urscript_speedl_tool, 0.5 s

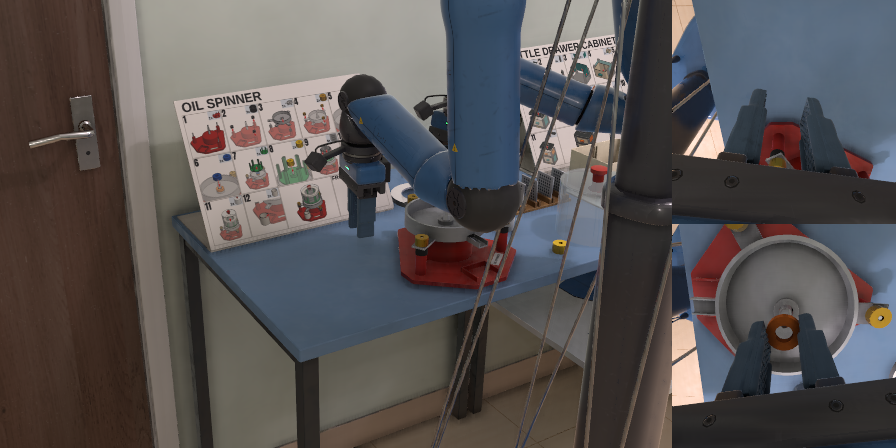R 206 594 1490, -13 98 -12, -68 0 74, 27. L 39 617 1343, 0 100 0, -32 0 95, 32. Base. Camera 749, 0 42 91, 100 1 0

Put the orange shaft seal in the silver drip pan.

speedl(in_tool([-0.007, 0.000, 0.055, -0.01, -0.01, 0.00]), a=5) # right
rq_move(251) # right
speedl(in_tool([0.000, 0.000, 0.000, 0.00, 0.00, 0.00]), a=5) # left
rq_move(169) # left
set_base([0.000, 0.000, 0.000])
